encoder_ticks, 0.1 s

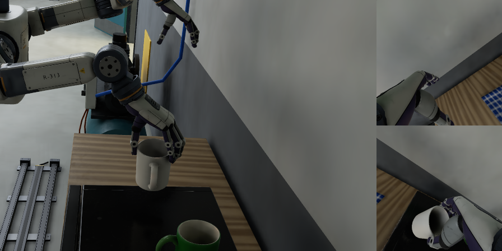R joints 32 95 -17 88 89 -68 7, 486 -613 406, 0 0 -100, 98 -19 0, 71, tips 16 5 125, 21 92 125, 4 91 125, -13 89 122, -27 90 109. L joints 107 7 -72 71 66 -98 60, 617 -37 529, 0 0 -100, -100 0 0, 96, tips 15 12 123, 21 -106 124, 4 -106 125, -13 -107 122, -28 -104 102. Torso joints 834. Base. Camera 337 -1546 860, 21 90 -38, 98 -18 12
2408,3132,1858,3044,3065,1272,2126,71,16,5,125,21,92,125,4,91,125,-13,89,122,-27,90,109,3266,2124,1233,2859,2798,935,2728,96,15,12,123,21,-106,124,4,-106,125,-13,-107,122,-28,-104,102,834,0,0,2048

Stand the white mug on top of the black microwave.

2409,3133,1859,3045,3066,1272,2126,56,17,27,124,19,75,125,5,85,125,-13,88,122,-27,90,109,3266,2125,1233,2860,2799,935,2728,96,15,12,123,21,-106,124,4,-106,125,-13,-107,122,-28,-104,102,834,0,0,2048
